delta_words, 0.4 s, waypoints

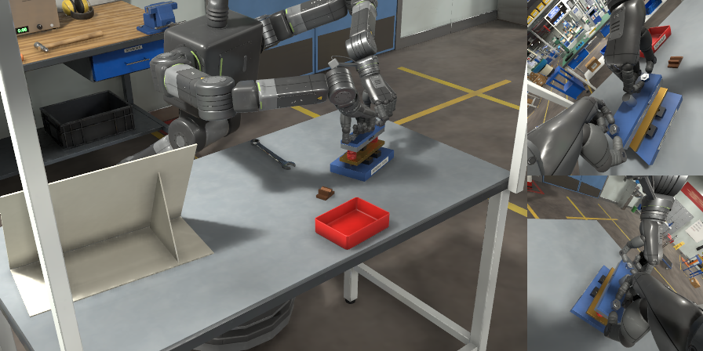R 210 808 1680, 0 100 0, 57 0 82, 12, tips 17 28 107, 17 67 108, 7 44 74, -10 40 66, -21 39 60. L 284 808 1785, 0 100 1, -43 -1 90, 14, tips 18 -27 106, 18 -67 107, 7 -44 74, -10 -40 66, -21 -39 59. Base. Camera 909, -2 47 88, 100 4 0

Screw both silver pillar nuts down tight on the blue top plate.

R right 2 down 1 away 2 ccw 45 open 1t500500500i500500500m500500500l500500500 L down 1 away 1 ccw 46 open 1t500500500i500500500m500500500r500500499l500500500 B500500500
